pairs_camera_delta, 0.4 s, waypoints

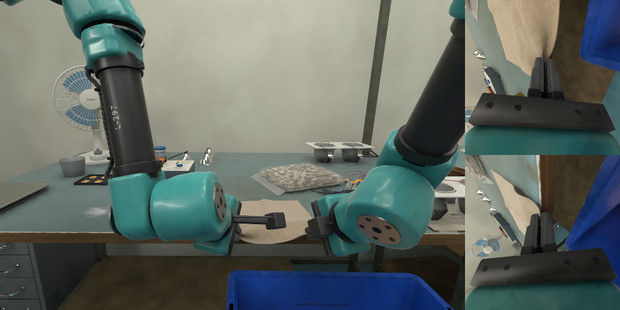R 169 154 481, -19 45 87, 15 89 -43, 2. L -4 154 480, 26 46 85, -22 88 -41, 3. Camera 277, 1 -97 -23

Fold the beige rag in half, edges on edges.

R: position x=+1 y=+3 z=-1 grip=-2 | L: position x=-1 y=+3 z=-2 rotation rx=+0.0 ry=+0.0 rz=+0.0 grip=+2
